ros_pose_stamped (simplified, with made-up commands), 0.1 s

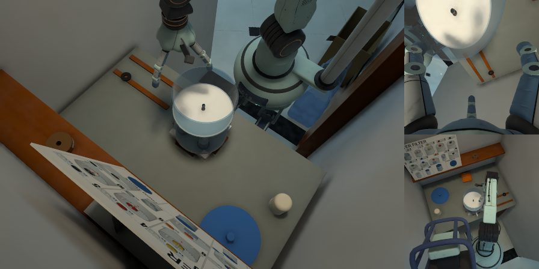R 336 -148 282, 0 1 -100, 52 -86 -1, 142, tips 0 -90 142, 78 45 142, -79 45 141. Base. Camera 713 192 916, -36 -22 -91, -62 79 6
pose: {position: {x: 0.3356, y: -0.1482, z: 0.2819}, orientation: {x: -0.963, y: -0.268, z: -0.002, w: 0.005}}
gripper: {position: 0.1421}
thumb: {thumb_x: 0.0000, thumb_y: -0.0897, thumb_z: 0.1422}
index: {index_x: 0.0782, index_y: 0.0452, index_z: 0.1418}
middle: {middle_x: -0.0787, middle_y: 0.0454, middle_z: 0.1413}
base: {forward: 0.0000, left: 0.0000, turn_left: 0.000}

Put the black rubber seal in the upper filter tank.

pose: {position: {x: 0.3348, y: -0.1970, z: 0.2659}, orientation: {x: -0.963, y: -0.268, z: 0.000, w: 0.001}}
thumb: {thumb_x: 0.0000, thumb_y: -0.0808, thumb_z: 0.1462}
index: {index_x: 0.0672, index_y: 0.0392, index_z: 0.1468}
middle: {middle_x: -0.0687, middle_y: 0.0394, middle_z: 0.1463}
base: {forward: 0.0000, left: -0.0002, turn_left: 0.000}
